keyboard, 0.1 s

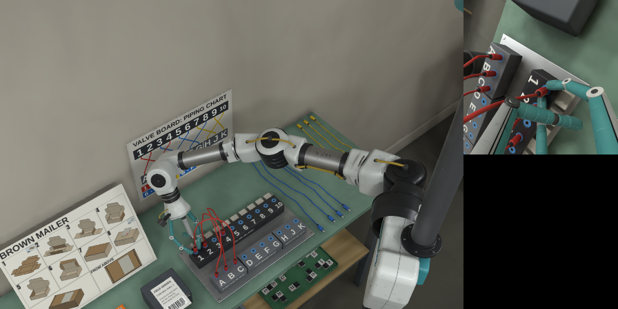R -146 1496 940, 32 88 -36, -49 48 73, 45, tips 0 53 154, 13 9 202, -14 10 202. Base. Camera 1565, -1 74 67, 100 2 0

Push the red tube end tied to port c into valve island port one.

> d1 r5 s1 i1 j1 z6 index 0 0 1 middle 2 -1 1
